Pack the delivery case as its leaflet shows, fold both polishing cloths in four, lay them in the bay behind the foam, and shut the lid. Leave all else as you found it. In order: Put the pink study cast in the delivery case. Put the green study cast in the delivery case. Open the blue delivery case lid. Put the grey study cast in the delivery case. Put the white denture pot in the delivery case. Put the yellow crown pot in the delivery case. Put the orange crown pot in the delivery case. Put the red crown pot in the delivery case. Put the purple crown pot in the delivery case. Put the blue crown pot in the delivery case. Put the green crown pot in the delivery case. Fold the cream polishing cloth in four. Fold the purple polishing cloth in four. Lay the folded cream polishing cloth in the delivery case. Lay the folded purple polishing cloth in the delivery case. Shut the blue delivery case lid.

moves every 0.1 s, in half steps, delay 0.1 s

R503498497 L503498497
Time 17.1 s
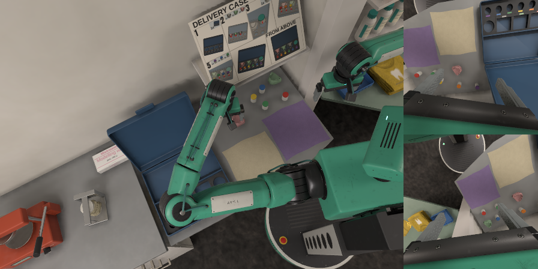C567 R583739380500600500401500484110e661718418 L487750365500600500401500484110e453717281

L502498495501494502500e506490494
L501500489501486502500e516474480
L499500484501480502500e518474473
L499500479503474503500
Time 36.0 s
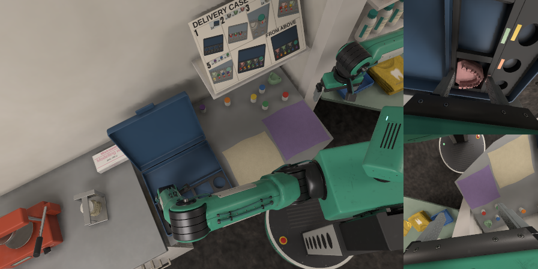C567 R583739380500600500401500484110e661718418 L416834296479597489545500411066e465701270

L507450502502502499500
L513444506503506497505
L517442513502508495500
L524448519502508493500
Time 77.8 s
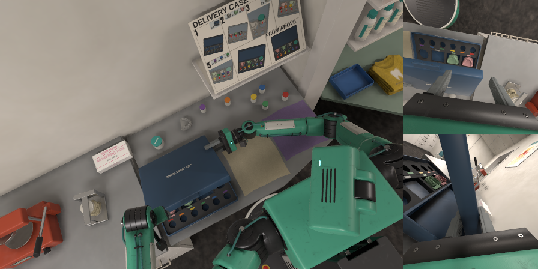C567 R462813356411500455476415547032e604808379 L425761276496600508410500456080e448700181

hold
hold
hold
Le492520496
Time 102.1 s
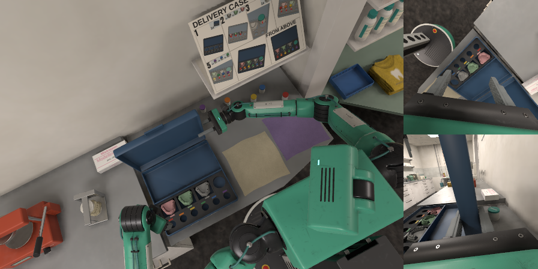C567 R451803377410500455456489589032e593790392 L427761277505600508412500548080e435736185

R512498485513500508500
R513498483516500509500
R512498481518500509500
R512500481520500508500
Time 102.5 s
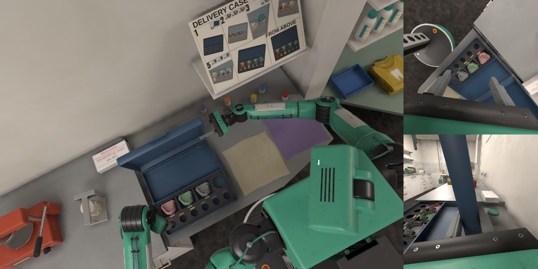C567 R453803374410500455457478587032e594792391 L427761277504600508412500548080e435736185

R514502478520500510500
R515502476523500511500
R515504476524500513500
R515506476524500513500
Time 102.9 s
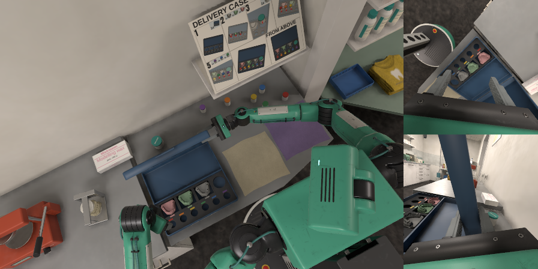C567 R455804369410501456459460582032e597794390 L427761277504600508412500548080e435736185

R513508476525500512500
R513510476525500512500
R514510478525500512500
R512512479524500513500
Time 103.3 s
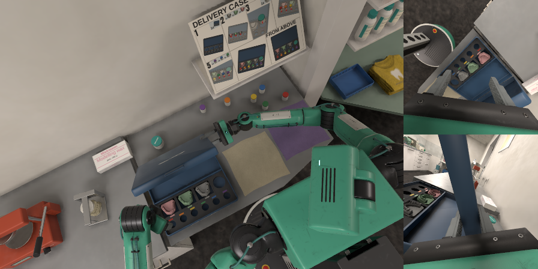C567 R458806363410501456465439571032e601800386 L427761277504600508412500548080e435736185

R512512481524500513500
R511514482523500511500
R509512484521500512500
R507512485520500510500e502512489
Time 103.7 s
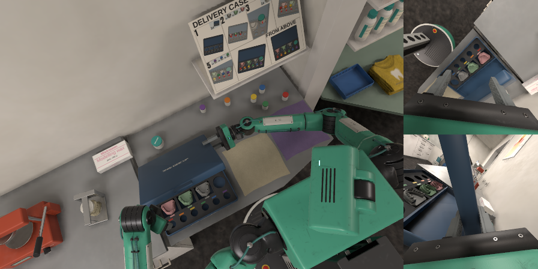C567 R460809360410500456470425560032e602803383 L427761277504600508412500548080e435736185

R506512487518500509500e501510491
R507510489516500509500
R506510492515500507500
R504508492513500506500
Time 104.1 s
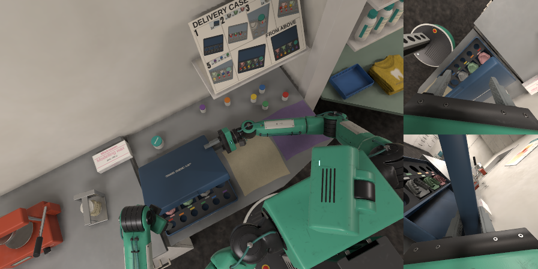C567 R462812357410500456476416549032e604807380 L427761277504600508412500548080e435736185

hold
L504498499
hold
hold
L497498522501496502500
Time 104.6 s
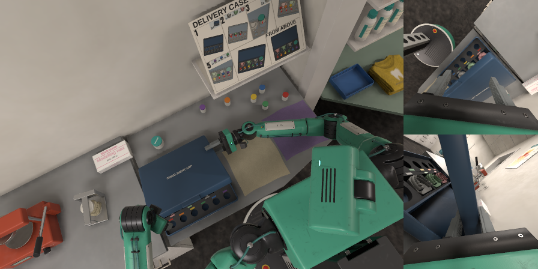C567 R462813356410500456478413545032e604808379 L427761277504600508412500548080e435736185

L489500548501492502500
L481504568500490500500
L479506579502486499500
R501498502500500500500 L478508584502486499500
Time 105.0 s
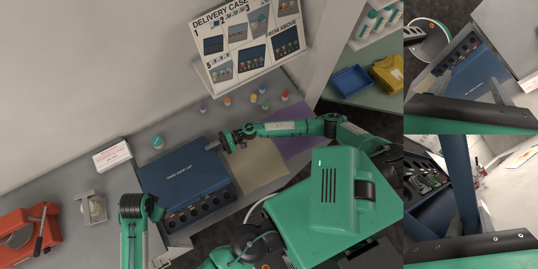C567 R462813356410500456478413545032e604808379 L423762288504600508409500542080e427734193

L478512582502486499500
L479516579501484502500
L481516579503484501500
L480518577503486501500
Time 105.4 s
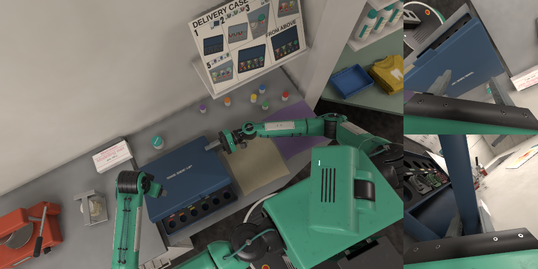C567 R462813356410500456478413544032e604808379 L417766309503600509404500529080e414732213

L477520576503486501500
L477522574502488499500
L479526573502492499500
L479534573503492501500e480502564
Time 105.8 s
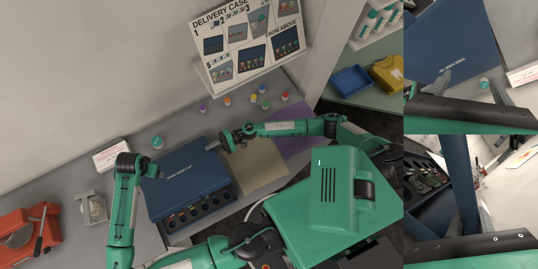C567 R462814356410501456478413544032e604808379 L413771324503599510402501521080e409732225

L478538571503492501500e482502563
L477542569503492501500e486506564
L476548570503490501500
L477552569503490501500
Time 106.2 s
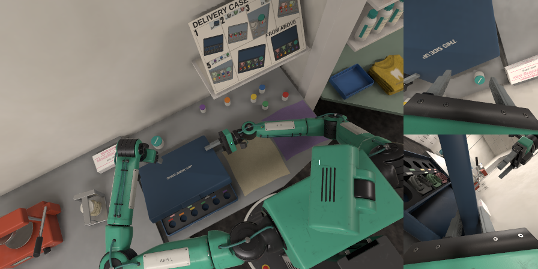C567 R462814356410500456478413544032e604808378 L407780340502599511401500515080e406733239

L481552566503492501500
L482552563503492501500
L483552561503492501500
L485556556503494501500e500514555
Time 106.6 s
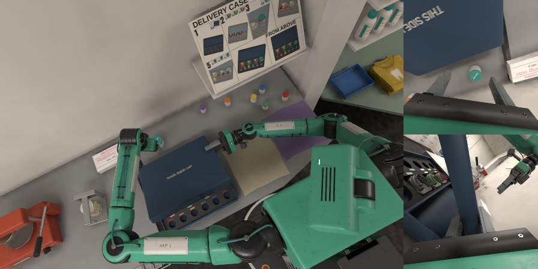C567 R462814356410500456478413544032e604808378 L402793355501599512400500508080e404737253

L486558551
L487562549
L491568548503500501500
L492572543
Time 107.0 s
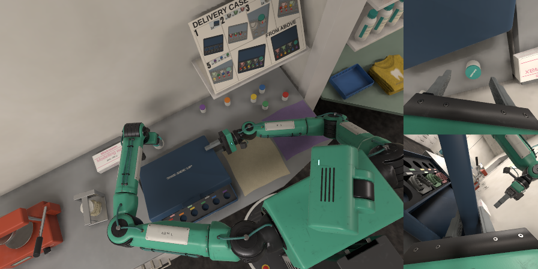C567 R462814356410501456478413544032e604808379 L399809368501599513400500506080e405743268

L492570539
L495558529
L496540520
L499518509
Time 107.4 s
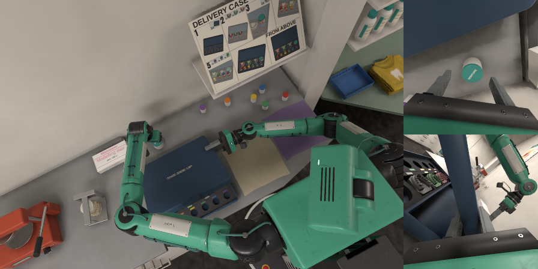C567 R462814356410501456478413544032e604808379 L397822375501599514400500506080e407749277

hold
hold
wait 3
L500496500
hold
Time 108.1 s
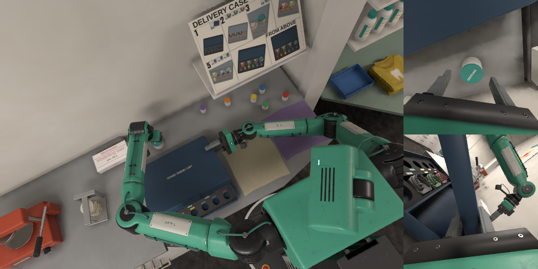C567 R462814356410500456478413544032e604808379 L397823376501599514400500506080e407750277

hold
hold
L503510501500500500497
L502524506500500500490
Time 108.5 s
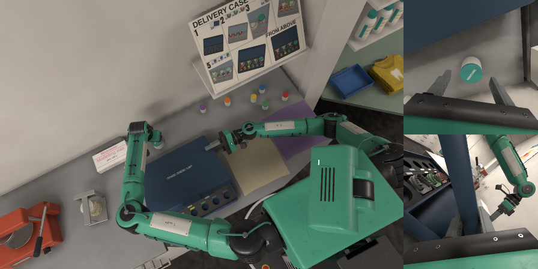C567 R462814356410500456478413544032e604808379 L397823376501599514400500506080e407750277

L499536511500500500496
L499542511e509514526
L501534508
L502520506
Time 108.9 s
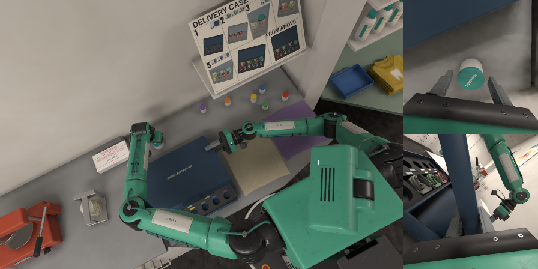C567 R462814356410500456478413544032e604808379 L396831378501599514400500506074e409753281

L503510503
hold
L502498499500500500503
hold
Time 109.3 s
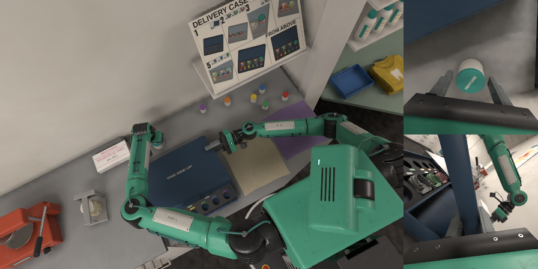C567 R462814356410500456478413544032e604808379 L396834379501599514400500506076e409754282

L504498499500500500496
hold
hold
hold
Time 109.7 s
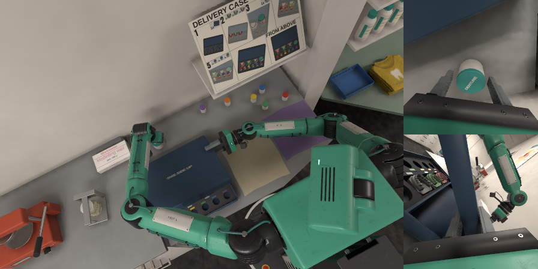C567 R462814356410500456478413544032e604808379 L397834379501599514400500507072e409754282

L502496499501500502494
hold
L502498499500500500494
hold
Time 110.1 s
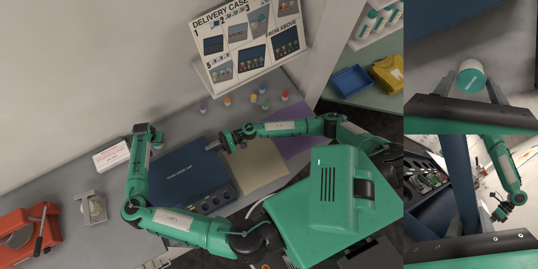C567 R462814356410500456478413544032e604808379 L396834379501599514400500506060e409754282

L502498499500500500494
hold
L502496499500500500494
hold
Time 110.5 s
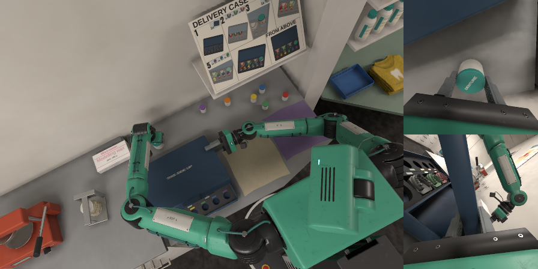C567 R462814356410500456478413544032e604808379 L396834379501599514400500507055e409754282

hold
hold
L503474497
L502450495
L502430493
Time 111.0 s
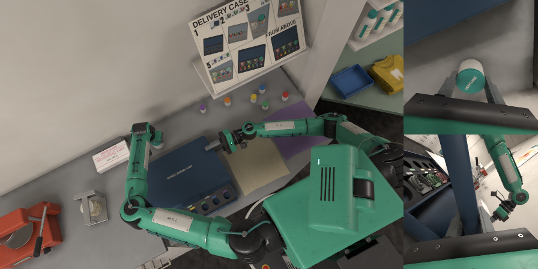C567 R462814356410500456478413544032e604808379 L396828378501599514400500506055e408752280

L502418489
L506414481500502500500
L508418474498504501500e491464475
L512422466498506501500
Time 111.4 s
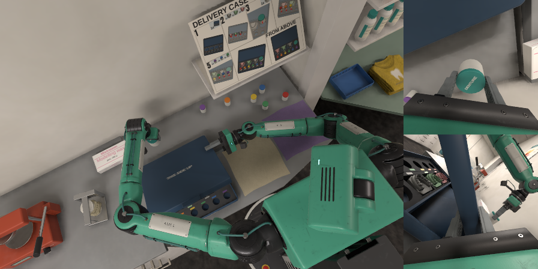C567 R462814356410500456478413544032e604808378 L397811374501599514400499508055e406745274

L515424457500506500500
L516426448500506500500
L516426444499508498500
L518430443499508498500
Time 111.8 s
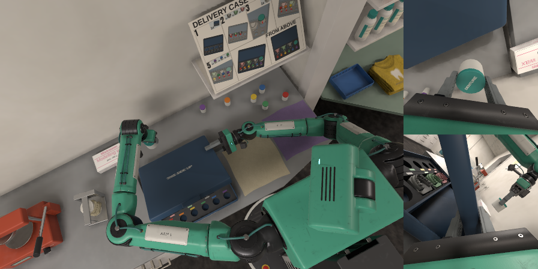C567 R462814356410500455478413544032e604808378 L400794364501599514401499513055e404739263

L519434445500508500500
L520434442500510500500
L521436440497512499500
L523436437498514501500
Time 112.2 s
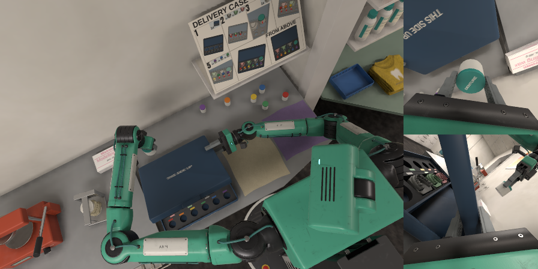C567 R462814356410500455478413544032e604808378 L404780351502599514402499521055e404735250

L524438435500514500500
L525440432499512498500
L526444429499512498500
L526448428500514500500
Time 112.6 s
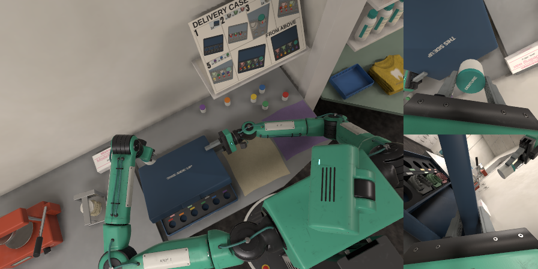C567 R462814356410500455478413544032e604808378 L409767336504599514405499530055e406732237

L526454428498512501500
L526462428497512499500
L525470426499514498500
L526476423500514500500
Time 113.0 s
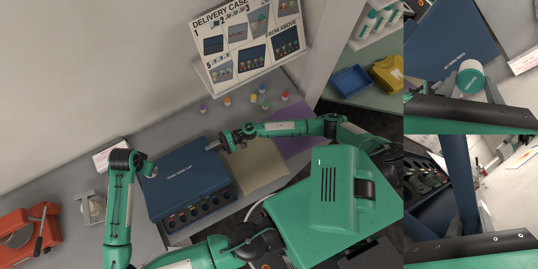C567 R462814356410500455478413544032e604808378 L413760322505599513408499538055e409731227

L526482421500514500500
L526484421499516498500e531510436
Re496502508 L528484421499516498500e533514438
L527486419500514500500e538514434
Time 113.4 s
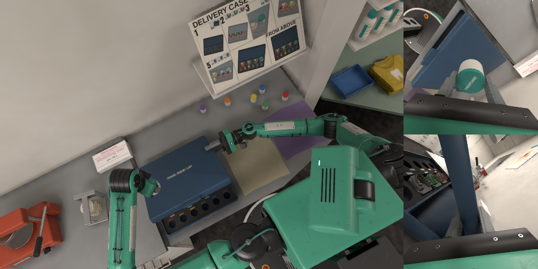C567 R462814356410500456478413544032e604808379 L419756302507599513413499550055e417732207

R501496502 L526488417498514501500e544510432
L529492412497516499500e550514432
L527492414499516498500e555518432
L523494433500512500500e548508443
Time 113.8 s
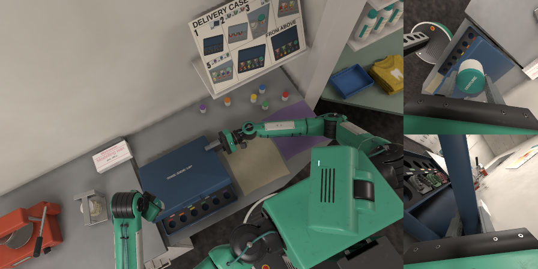C567 R462814356410500456478413544032e604808379 L425754283508599512420499560055e429736191

L516496454500508500500e537494460
L509498478e521492480
hold
L502498499
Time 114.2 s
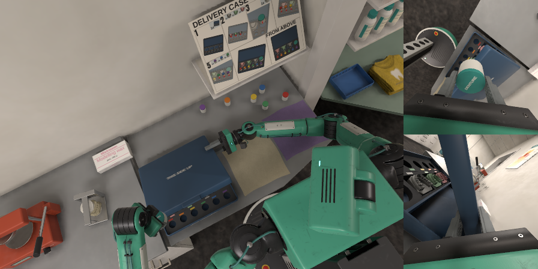C567 R462814356410500456478413544032e604808379 L427754277508599511422499563055e434735186

hold
hold
hold
R498492505493500498500
R497486510488500496500
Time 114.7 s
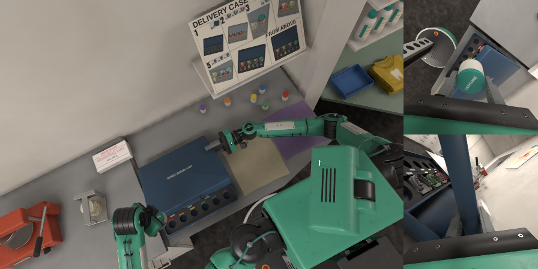C567 R462814356410500455477414545032e604808378 L427754277508599511422500562055e434735185

R496484512485500493500
R494482513484500491500
R494482515482502491500
R493482517480502490500
